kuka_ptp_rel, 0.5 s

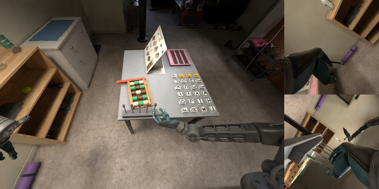R joints 27 82 -82 131 -101 -38 59, 411 -200 130, 100 8 0, -8 100 0, 27, tips 15 26 124, 24 68 125, 6 68 125, -10 41 66. L joints 105 73 -116 103 58 -111 89, 427 545 185, -47 16 -87, -28 -96 -2, 21, tips 15 -21 124, 15 -72 125, 7 -44 74, -10 -41 66. Torso joints 374. Base. Head -20 57. Camera 225 -24 694, 51 -19 -84, -35 -94 0

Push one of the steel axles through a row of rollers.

R: PTP_REL {A1 2.00, A2 -2.39, A3 2.01, A4 -2.62, A5 1.48, A6 3.00, A7 1.28}
R: GRIP(27.1)
L: GRIP(21.1)
